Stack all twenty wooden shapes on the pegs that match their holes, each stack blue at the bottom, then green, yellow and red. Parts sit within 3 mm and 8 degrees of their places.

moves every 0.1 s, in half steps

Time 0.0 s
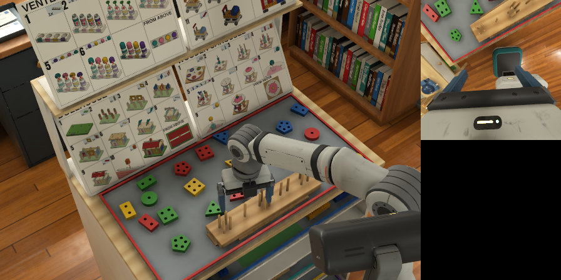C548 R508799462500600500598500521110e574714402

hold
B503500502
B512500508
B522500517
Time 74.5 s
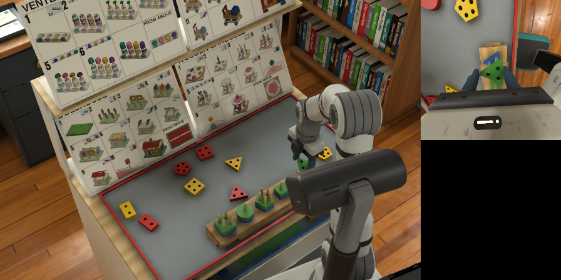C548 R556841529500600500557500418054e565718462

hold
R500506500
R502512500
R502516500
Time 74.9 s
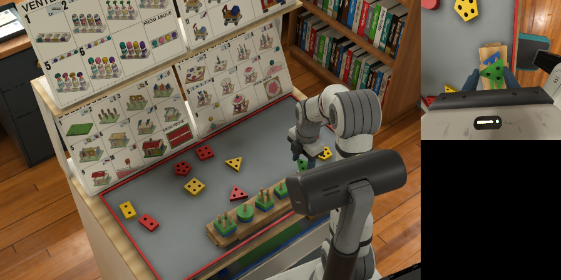C548 R556842529500600500557500418054e565719463

R500518500
R500526498
R500534500
R500538500
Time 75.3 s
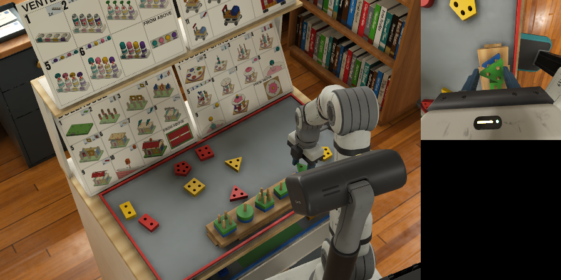C548 R556848529500600500557500418054e565720467

R500536500
R500528500
R500518500
hold
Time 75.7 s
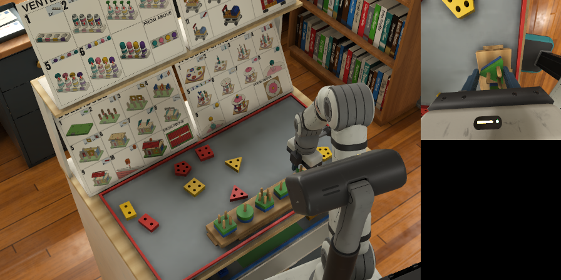C548 R556854529500600500557500418054e564722472

R500502500
hold
hold
R500498500500500500515
hold
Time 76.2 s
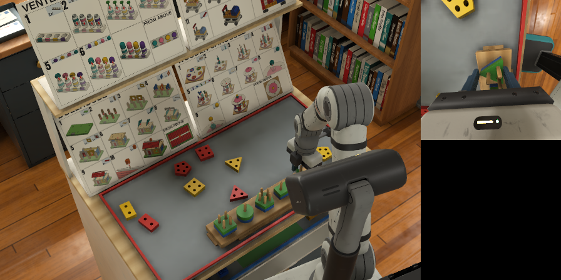C548 R556854529500600500557500418057e564723472

R500496500
R500496500
R500492500
R500486500
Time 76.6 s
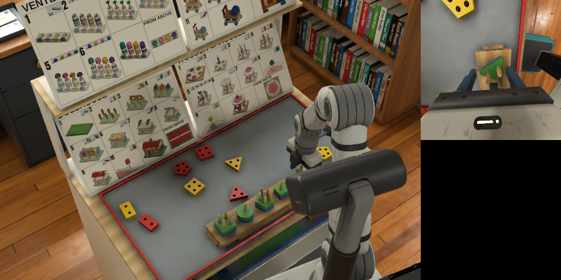C548 R556853529500600500557500418069e564722471

R500468498
R502448502
R512438516
R527442536
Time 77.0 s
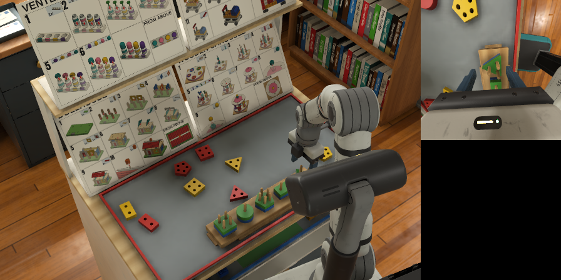C548 R557844530500600500557500418069e565719465

R545466561
R557490581
R564510587
R564522585
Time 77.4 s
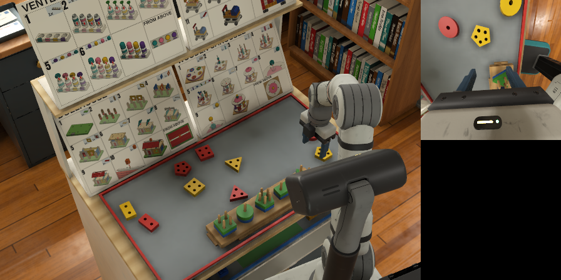C548 R568840546499600500557500418069e569723473

R555542573
R545558559
R527556538
R512542516
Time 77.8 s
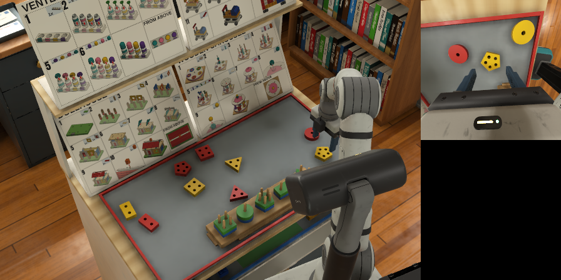C548 R578850559499600499557500418069e573732488

R502522502
hold
hold
hold
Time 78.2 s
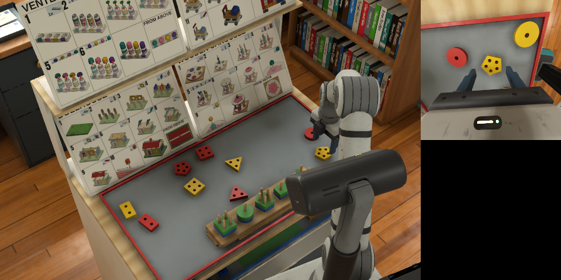C548 R578853559500600500557500418069e574733489

R500528500
R500554500
R500552500
R498532498500500500484
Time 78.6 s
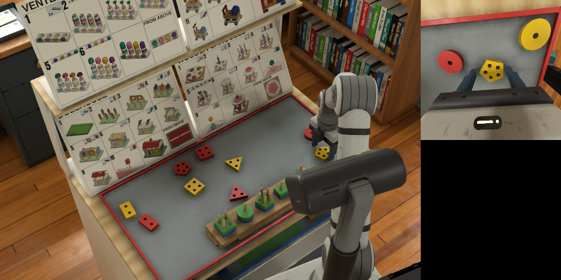C548 R578862559500600500557500418069e574736494

R500514498
R500506500
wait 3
R500500500500500500496
R500496500
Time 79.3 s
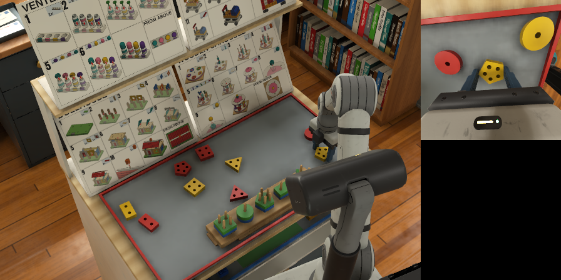C548 R578863559500600500557500418056e574737495

R500488500
R498468498
R492446492
R478422478
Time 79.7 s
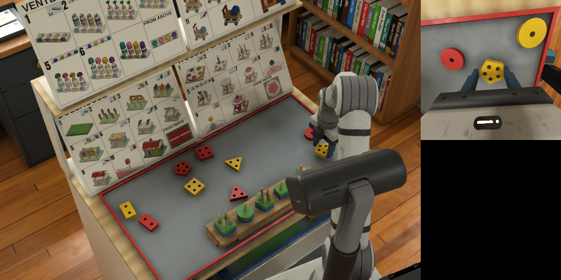C548 R577857558500600500557500418056e573734491

R461408461
R443418441
R429440427
R416464418
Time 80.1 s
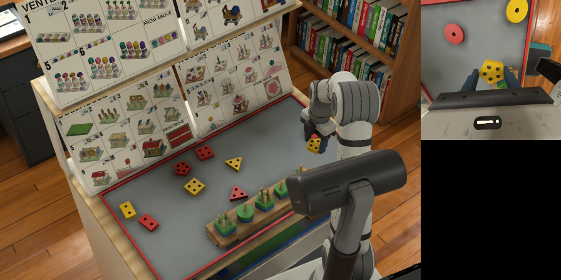C548 R566841547500600501557500418056e568723474

R412480414
R410492412
R410498412
R408502412
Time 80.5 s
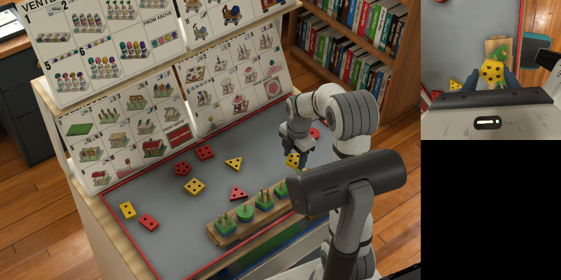C548 R547838528500600500557500418056e563718459

R410504412
R414506416
R425510423
R445512445
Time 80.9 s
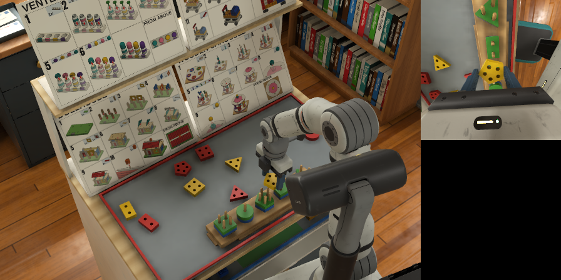C548 R529839510500600500557500418056e560716450

R467514469
R484510486
hold
hold
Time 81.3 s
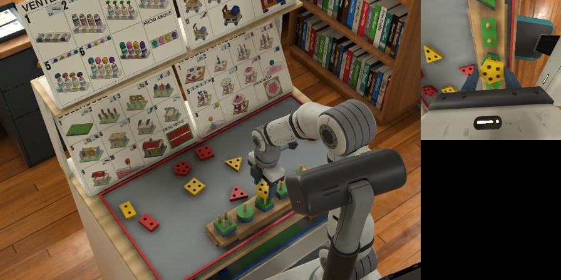C548 R525841506500600500557500418056e558716449

hold
R500506502
R500514502500502500500
R500518502
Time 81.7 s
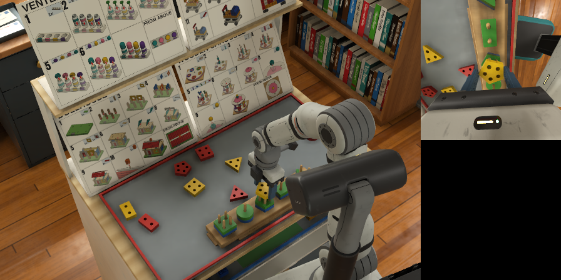C548 R525842506500600500556500417056e558716451

R500522502
R500528502
R500532502
R500528502
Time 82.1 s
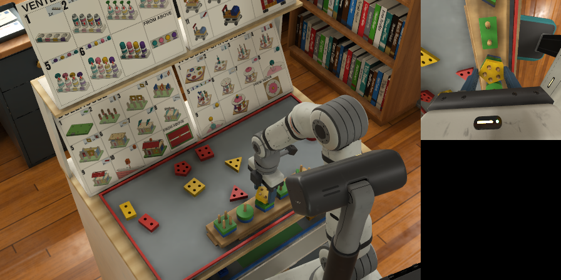C548 R525848506500600500556500417056e555718455

R500520500
R500510500
hold
hold
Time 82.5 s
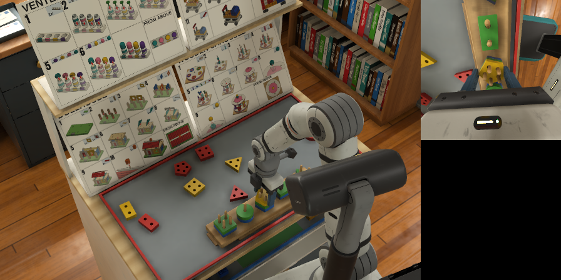C548 R525851506500600500556500417056e554718457

R500498500500500500514
R500498500500500500510
R500496500
R500496500
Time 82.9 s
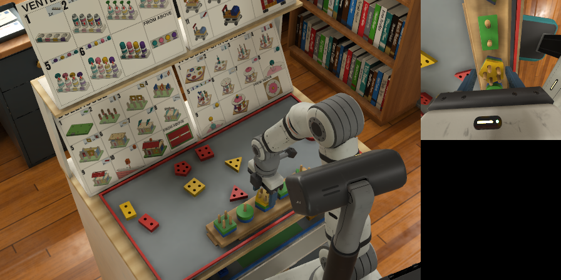C548 R525850506500600500556500417066e554718457

R500492500
R502488502
R512474506
R528462515
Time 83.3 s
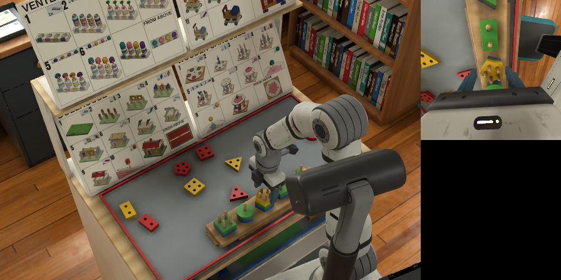C548 R526846507500600500556500417066e556717455

R557458531
R581464545
R597476554
R605486558
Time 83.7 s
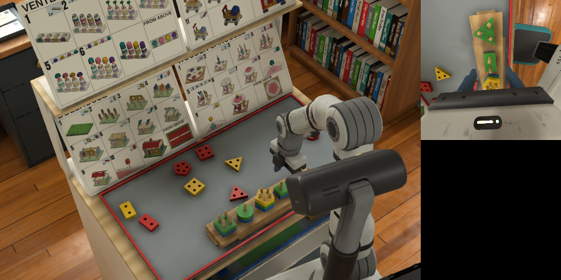C548 R544840517499600500556500417066e562716453

R609494560
R611498560
R611500560
R609500562
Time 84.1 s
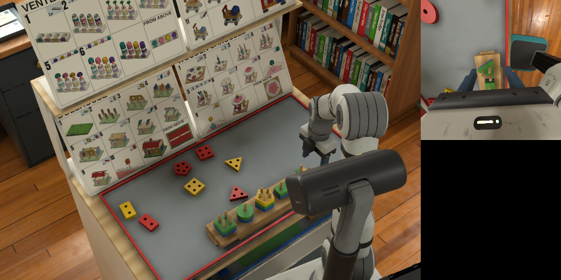C548 R567839530499600500556500417066e568718460

R609502562
R611506562
R611514560
R607522558500498498500
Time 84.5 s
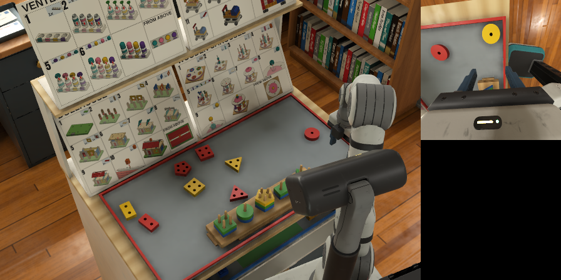C548 R590841543499600500556500417066e576722471

R593538552
R575552543
R546552525502500498500
R520542510
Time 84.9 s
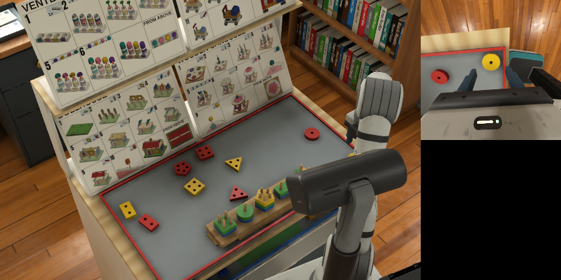C548 R604850551499600500557500418066e585730483

R506522502
hold
R500500502
hold
hold
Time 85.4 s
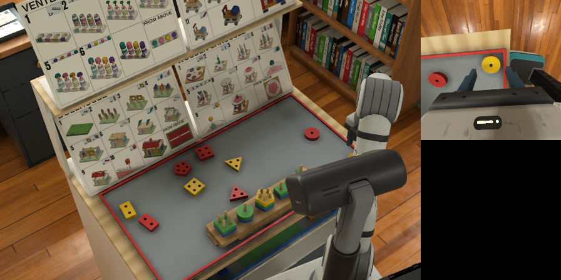C548 R604852551500600500557500418066e585731485

hold
R500528498
R500552498
R500550500
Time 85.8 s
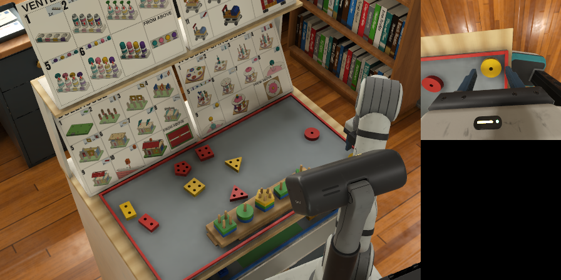C548 R604859551500600500557500418066e586733488

R500532500500500500482
R498516498
R500506500
hold
